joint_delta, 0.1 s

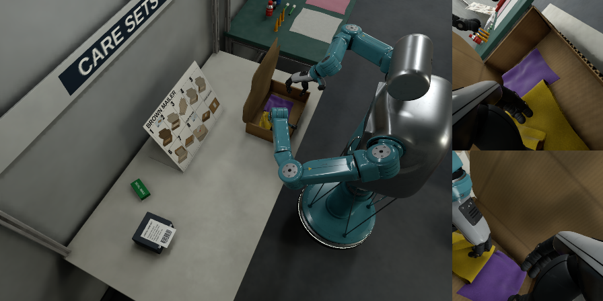R joints 89 38 -78 130 49 -98 85, 463 -114 162, 0 0 -100, 100 0 0, 38, tips 15 20 125, 21 73 125, 4 74 125. L joints 71 25 -76 94 63 -57 -11, 517 13 29, 12 7 -99, -29 96 3, 54, tips 15 -12 124, 21 -81 125, 4 -81 125. Torso joints 257. Base. Camera 341 915 1228, 22 -48 -85, -90 -43 0

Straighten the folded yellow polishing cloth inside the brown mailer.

R500500500500500500500501t500500500i500500500m500501500 L500500500500500500500493t500495500i500504500m500504500
